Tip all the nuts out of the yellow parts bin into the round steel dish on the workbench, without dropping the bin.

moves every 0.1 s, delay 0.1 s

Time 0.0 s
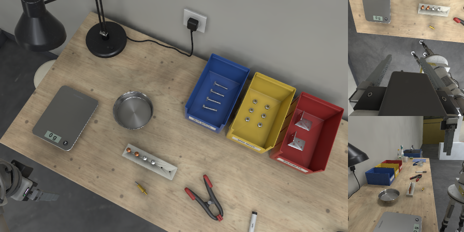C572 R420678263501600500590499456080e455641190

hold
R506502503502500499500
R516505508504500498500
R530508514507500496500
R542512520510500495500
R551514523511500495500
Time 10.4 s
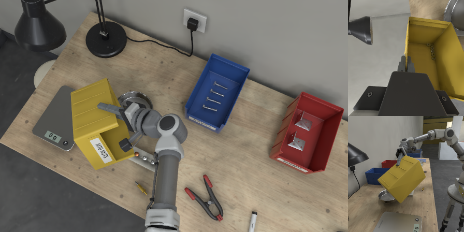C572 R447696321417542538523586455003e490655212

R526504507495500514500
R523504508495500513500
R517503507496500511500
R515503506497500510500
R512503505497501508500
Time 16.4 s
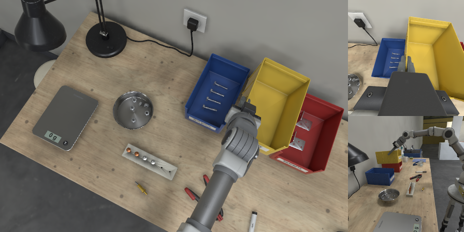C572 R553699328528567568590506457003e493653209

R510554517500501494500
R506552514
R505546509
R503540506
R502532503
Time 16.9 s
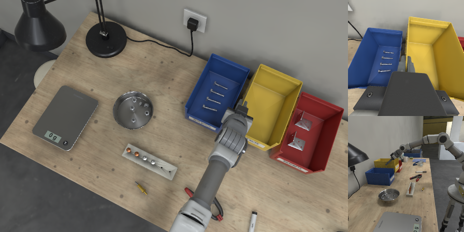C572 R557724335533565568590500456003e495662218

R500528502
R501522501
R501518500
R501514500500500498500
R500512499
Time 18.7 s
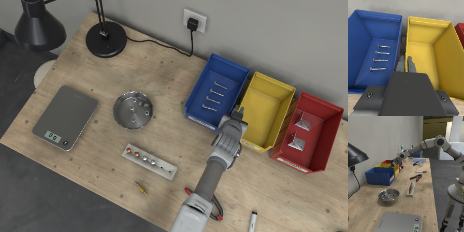C572 R558739336535564568590498456008e498667222

R495480490
R494474488
R493472487
R492469485
R492467484
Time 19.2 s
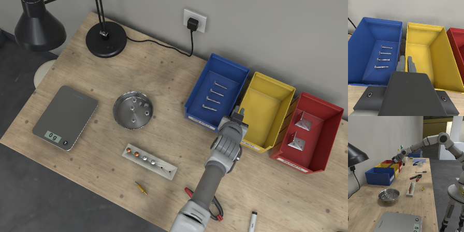C572 R555730332535564568590499456008e495660217

R491464483
R491463482500500500540
R490461481500500500540
R491463482500500500540
R492469485500500500540
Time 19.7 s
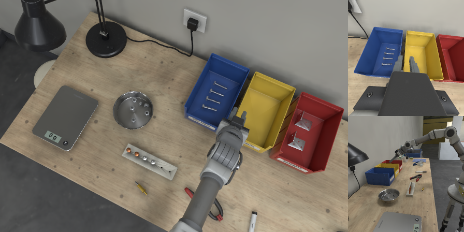C572 R551712323535564569590498456026e489650207

R495479490500500500539
R498490495
hold
hold
R500500500
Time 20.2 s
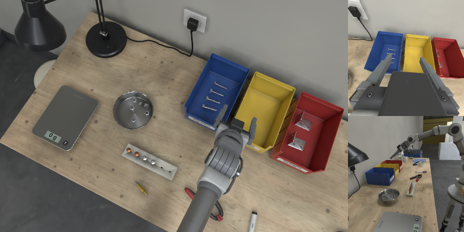C572 R549703319535564569590499456080e486646201

hold
hold
hold
hold
hold
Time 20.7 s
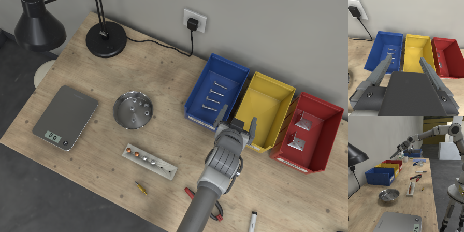C572 R549703319535564569590498456080e486646201

hold
hold
hold
hold
hold
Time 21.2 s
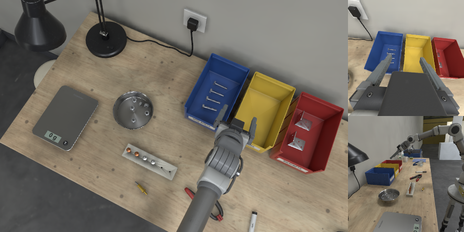C572 R549703319535564569590498456080e486646201

done
